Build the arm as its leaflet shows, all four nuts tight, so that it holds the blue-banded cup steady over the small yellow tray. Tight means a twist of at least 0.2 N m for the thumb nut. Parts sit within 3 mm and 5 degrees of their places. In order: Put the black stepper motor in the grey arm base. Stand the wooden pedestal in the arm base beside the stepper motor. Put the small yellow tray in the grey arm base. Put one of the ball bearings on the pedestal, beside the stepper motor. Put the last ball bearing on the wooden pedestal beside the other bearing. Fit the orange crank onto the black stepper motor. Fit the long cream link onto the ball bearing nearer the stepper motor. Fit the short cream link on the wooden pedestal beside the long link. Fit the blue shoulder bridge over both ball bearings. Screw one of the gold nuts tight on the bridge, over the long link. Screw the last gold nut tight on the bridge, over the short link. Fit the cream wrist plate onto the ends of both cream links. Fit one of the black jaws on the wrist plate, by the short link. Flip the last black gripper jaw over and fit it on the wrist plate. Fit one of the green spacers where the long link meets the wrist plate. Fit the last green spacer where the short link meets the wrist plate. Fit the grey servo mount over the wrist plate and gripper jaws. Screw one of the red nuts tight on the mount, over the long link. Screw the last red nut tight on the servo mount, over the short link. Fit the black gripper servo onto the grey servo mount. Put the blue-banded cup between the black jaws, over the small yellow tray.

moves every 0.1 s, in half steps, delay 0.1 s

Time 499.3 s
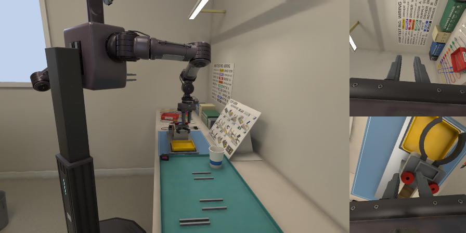C515 R522588539500600500427500432033e530488472 L432523610589500546500600500024e311527529

R499498498500390500500
R499500496500390500500e500476513
R500498497503390500500
R499498498503390500500
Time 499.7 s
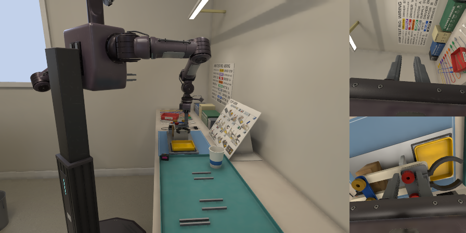C515 R522588539500600500512500401033e530482475 L432523610589500546500600500024e311526529

R499500498500390500500
R499498498500388500500e494474518
R499498498500390500500
R499498498500390500500e498490507
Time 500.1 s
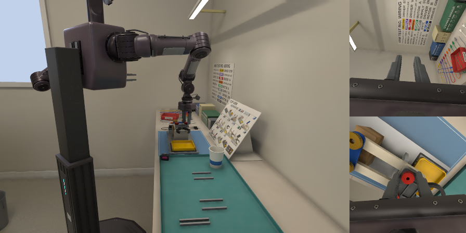C515 R522588539499600500576500434033e529478477 L432523610589500546500600500024e311527529

R500498497500398500493
R499500496501438502500
R499500498503478500500
R500500497502496499493
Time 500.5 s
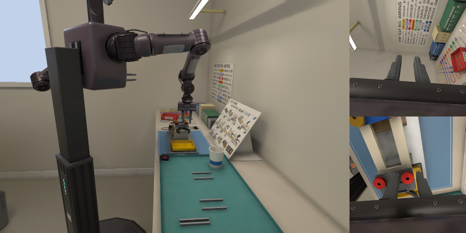C515 R522588539499600500600501497029e528476478 L432523610589500546500600500024e311526529

R500498497500500500493
hold
R500498497500500500493
R499498496500500500504
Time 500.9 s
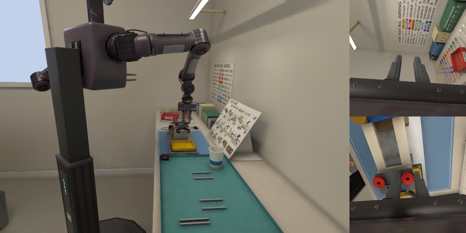C515 R522588539499600500600501499025e528476478 L432523610589500546500600500024e311526529

hold
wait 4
R500498497500548500500
R500498497499594498500
R502498496500608500500
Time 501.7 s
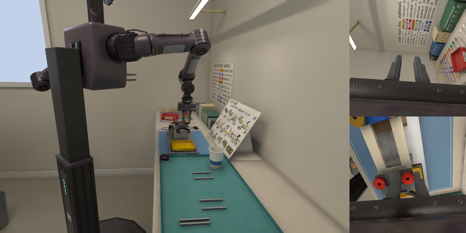C515 R522588539500600500597501475025e529478476 L431523610589500546500600500024e311526529

R502498496500610500500
R501498494498610501500e501518494
R501498494498610501500
R501498494499610498500
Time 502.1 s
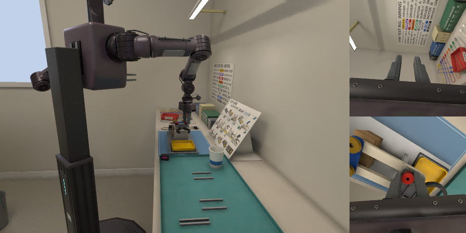C515 R523588539499600500555501417025e530482474 L432523610589500546500600500024e311526529

R499498493499610498500
R499498493500610500500
R499498493498610501500e499516493
R499498493498612501500
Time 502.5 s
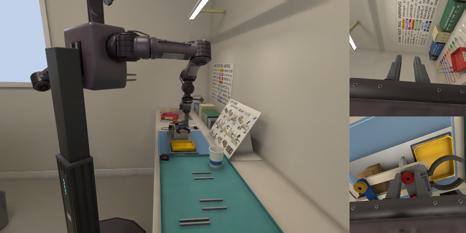C515 R523588539500600501476501403025e530488472 L432523610589500546500600500024e311527529

R497498493500612500500
R497498493500610500500
R497498493498610501500e500512500
R498498494498610501500
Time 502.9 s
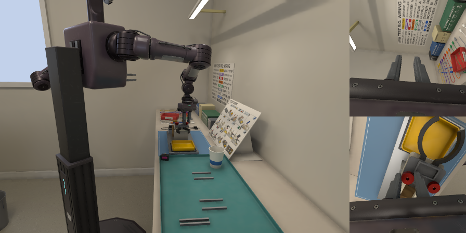C515 R522588539500600501411500454025e530492470 L432523610589500546500600500024e311525528

R498498494498610501500
R498498494498610501500
R498498494498610501500e498502504
R498498494500610500500e499494506
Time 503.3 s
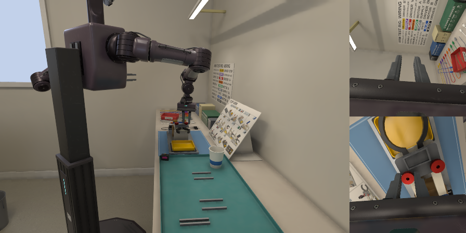C515 R522588539500600500410500544025e530495469 L432523610589500546500600500024e311526529

R498498494500602500510
R498496494500564500508
R498496494498524501500
hold
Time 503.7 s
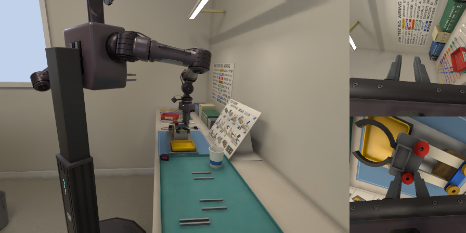C515 R522588538500600500451500587027e530496469 L432523610589500546500600500024e311526529

R499498498
hold
hold
hold
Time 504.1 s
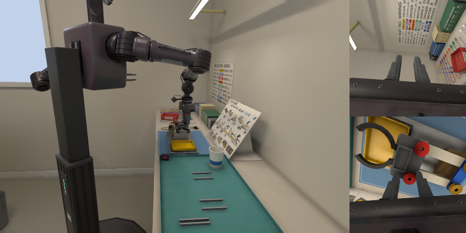C515 R522588538499600500452500588033e530496469 L432523610589500546500600500024e311526529

hold
hold
hold
R500498500502452499500
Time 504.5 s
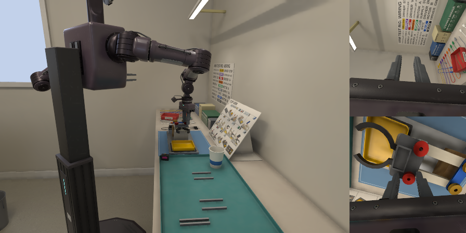C515 R522588538499600500451500587033e530496469 L432523610589500546500600500024e311526529

R500498500502406499500
R500498500500392500500e502476512
R500500500500390500500
R501498502500390500500
